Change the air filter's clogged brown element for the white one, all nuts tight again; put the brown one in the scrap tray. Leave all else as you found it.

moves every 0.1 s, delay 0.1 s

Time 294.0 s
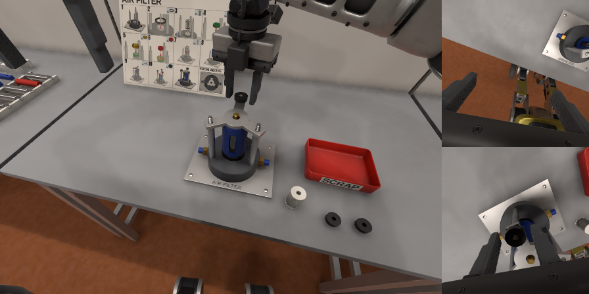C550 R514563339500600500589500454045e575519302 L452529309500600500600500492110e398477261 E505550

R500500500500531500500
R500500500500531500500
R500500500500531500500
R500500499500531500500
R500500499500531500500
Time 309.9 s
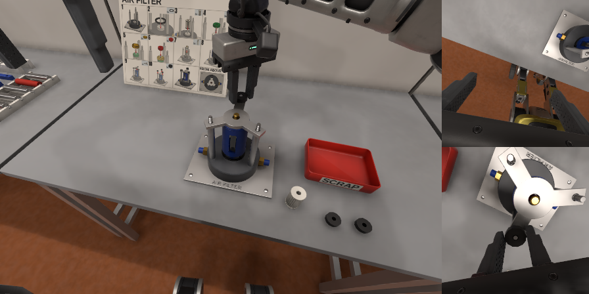C550 R514563339501600499411500455031e574518302 L452529309500600500600500492110e398477261 E505550

hold
R500500500500500499496
hold
hold
hold
R500500500500500500506
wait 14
R500500500500495500500
R500500500500480500500
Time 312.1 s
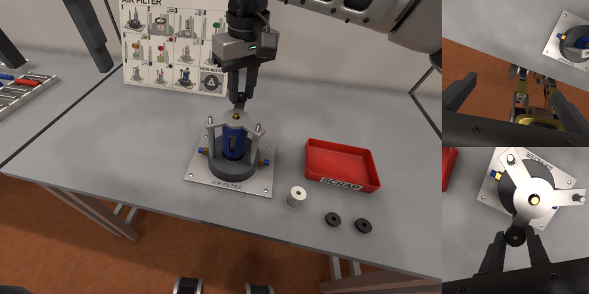C550 R514563339501600499411501455029e574518302 L452529309500600500600500492110e398477261 E505550

R500500500500466500500
R500500500500461500500
R500500500500460500500
R500500500500460500500
R500500500500460500500
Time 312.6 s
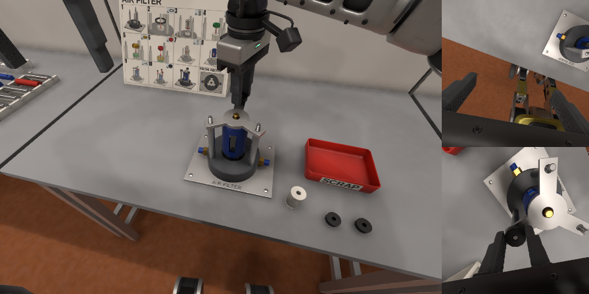C550 R514563339502600500449501414029e574518302 L452529309500600500600500492110e398477261 E505550

R500500500500460500500
R500500500500460500500
R500500500499460500500
R500500500499460500500
R500500500499460500500
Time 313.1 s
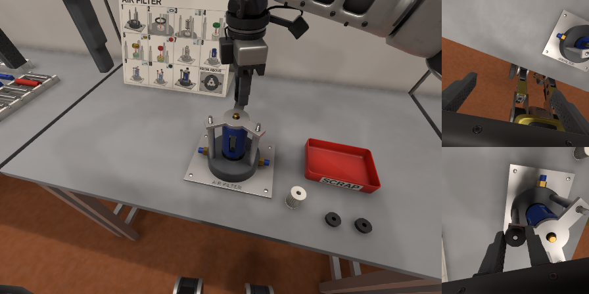C550 R514563339501600501521500402029e574519302 L452529309500600500600500492110e398477261 E505550

R500500500499459500500
R500500500500459500500
R500500500500460500500
R500500500499460500500
R500500500499460500500
